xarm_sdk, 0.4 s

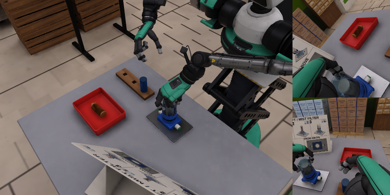R 451 -185 194, 0 64 -77, 100 0 0, 65, tips 15 7 124, 24 86 125, 6 87 125, -9 40 66, -21 39 60. L 521 22 119, 0 0 -100, -96 29 0, 47, tips 14 -13 124, 24 -76 125, 7 -75 125, -10 -42 56, -22 -42 51. Base. Camera 904 468 809, -36 -57 -74, -82 57 -5
right.set_servo_cartesian([451.4, -185.4, 193.8, 179.9, -40.0, 90.0])
right.set_gripper_position(572)
right.move_thumb(15.0, 6.8, 124.3)
right.move_index(23.9, 86.3, 125.1)
right.move_middle(6.2, 86.7, 125.1)
right.move_ring(-9.5, 39.8, 65.7)
right.move_little(-20.9, 38.7, 59.8)
left.set_servo_cartesian([521.4, 21.5, 119.5, 179.8, 0.2, -106.7])
left.set_gripper_position(418)
left.move_thumb(14.4, -13.0, 124.4)
left.move_index(23.8, -75.7, 125.2)
left.move_middle(6.6, -74.7, 125.4)
left.move_ring(-10.4, -42.4, 56.0)
left.move_little(-21.8, -41.8, 51.0)
base.move(0.0, 0.0, 0.0)

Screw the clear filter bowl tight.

right.set_servo_cartesian([451.3, -186.2, 193.8, 179.9, -40.1, 90.0])
right.set_gripper_position(575)
right.move_thumb(15.0, 6.3, 124.3)
right.move_index(23.8, 86.4, 125.1)
right.move_middle(6.3, 87.0, 125.1)
right.move_ring(-9.6, 40.2, 64.9)
right.move_little(-20.7, 38.7, 59.7)
left.set_servo_cartesian([522.0, 19.0, 119.1, 179.9, 0.2, -124.8])
left.set_gripper_position(287)
left.move_thumb(21.2, -58.9, 109.4)
left.move_index(21.8, -51.6, 119.2)
left.move_middle(5.8, -51.0, 116.9)
left.move_ring(-10.6, -42.6, 55.8)
left.move_little(-21.4, -41.7, 50.9)
base.move(-0.1, 0.0, 0.0)
